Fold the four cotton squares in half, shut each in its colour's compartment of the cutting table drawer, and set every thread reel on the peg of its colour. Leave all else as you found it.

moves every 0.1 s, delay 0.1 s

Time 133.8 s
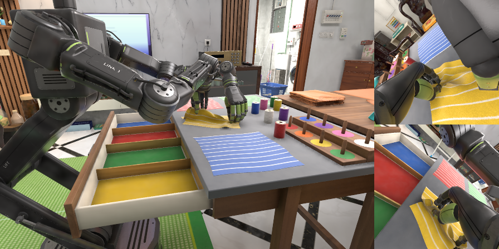C520 R509566466500600501482499598000t516543622i521557625m504556625r487552622l473553609e480535379 L546575462500600499482501598001t517457622i521441624m504441624r488442622l473441609e476531514

Lt500487495i499509497m500503499
L499503498l500501500
hold
Ll500501500
hold
L498501499
R500500499 L498497500
R500499498 L498492503i500510497m501503499r500501500
R499498498 L499487505
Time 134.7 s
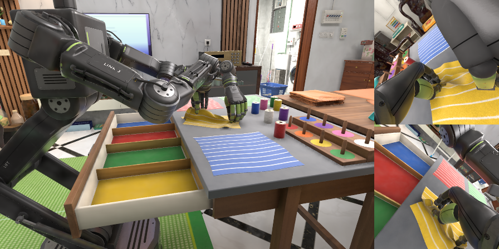C520 R509566466499600501482499598000t516543622i521557625m504556625r487552622l473553609e480535379 L545573462500600499482501598000t518456622i521441625m504442624r488444622l473443609e476531516

R499497498 L500487507t500487495m500504499
R499496498 L500488507r500501500l500501500
R500495497 L499488508i499510496
R500494497 L499487509t500486494i499511496m500504498r500502499l500502500
R499494498 L499488508
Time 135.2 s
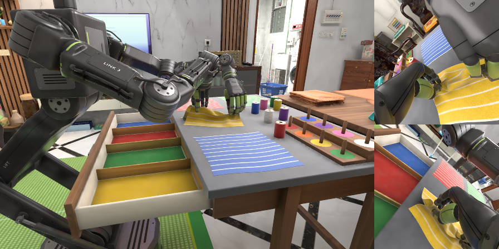C520 R509563465500600501483499598000t516543622i521557625m504556625r487552622l473553609e480534378 L546566467501600499482501598000t517456622i521441625m504442624r488445622l473444609e476528519

R499493498 L499488507
R499491498 L499487505
R499490498 L499487504
R500490498 L499487502
R500489498 L500487500
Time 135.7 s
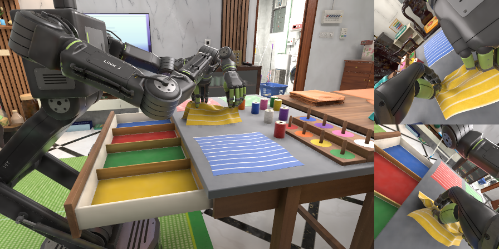C520 R509557464500600501483499598000t516543622i521557625m504556625r487552622l473553609e481532378 L546559470501600499482501598000t517456622i521441625m504442624r488446621l473445609e476525521

R498488499 L499488500
R498487499 L498488501
R498487499 L499485501
R498487499 L499484500
R498487499 L499486500
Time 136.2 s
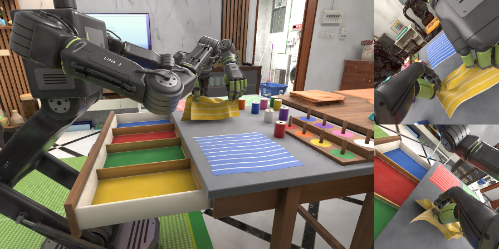C520 R509550464500600501482499598000t516543622i521557625m504556625r487552622l473553609e483528378 L546551470501600499482501598000t517456622i521441625m504442624r488446621l473445609e477522522

R499488499 L499487501
R500490499 L499489501
R499494499 L499493500
R499497499 L499497500
hold
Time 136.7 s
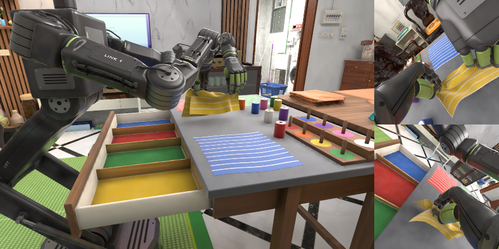C520 R509545464500600501482499598000t516543622i521557625m504556625r487552622l473553609e484526379 L546546471500600499482501598000t517456622i521441625m504442624r488446621l473445609e478520522

hold
hold
hold
hold
hold
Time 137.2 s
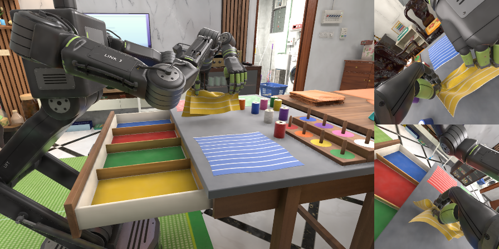C520 R509545464500600501482499598000t516543622i521557625m504556625r487552622l473553609e484526379 L546546471500600499482501598000t517456622i521441625m504442624r488446621l473445609e478520522

hold
hold
L499500499
hold
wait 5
B499498500
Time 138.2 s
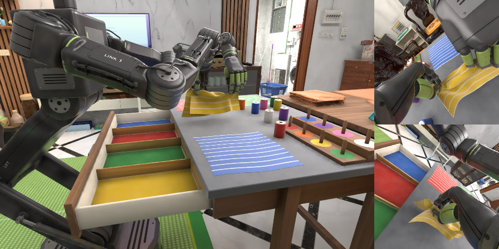C520 R509545464500600501482499598000t516543622i521557625m504556625r487552622l473553609e484526379 L546546471500600499482501598000t517456622i521441625m504442624r488446621l473445609e478520522

B495490500
B488478500
B481465499
B477456499
B474451499
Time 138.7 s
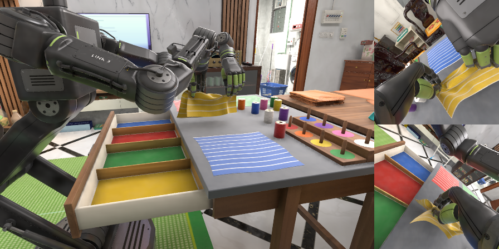C520 R502545449500600501483499598000t516543622i521557625m504556625r487552622l473553609e477526363 L538546456500600499482501598000t517456622i521441625m504442624r488446621l473445609e471520507

L500501500 B475452499
B478458499
B483468500
B490480500
hold
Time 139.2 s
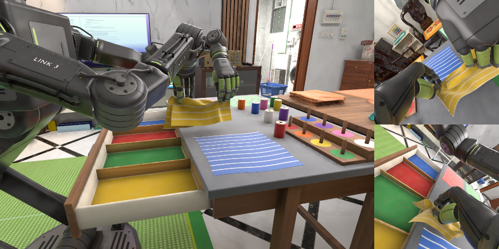C520 R492545427500600502483498599000t516543622i521557625m504556625r487552622l473553609e467526343 L528545434501600500482501598000t517456622i521441625m504442624r488446621l473445609e461519486

hold
hold
hold
hold
hold
